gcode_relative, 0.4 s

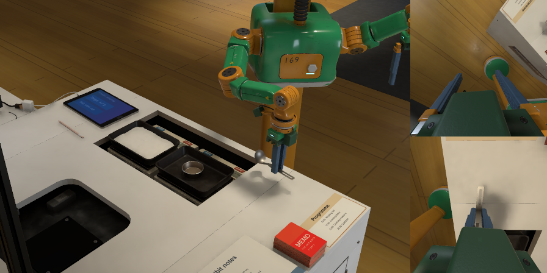R 439 -112 55, -1 -2 -100, 65 -76 1, 13. L 346 253 277, 0 0 -100, 0 -100 0, 80. Camera 1636 -382 953, -83 4 -55, 5 100 0

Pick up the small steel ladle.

T1 G91 G1 X-18.1 Y-28.3 Z16.1 A3.4 B-3.4 C-7.1 S8.3
T2 G91 G1 X0.0 Y-0.1 Z0.0
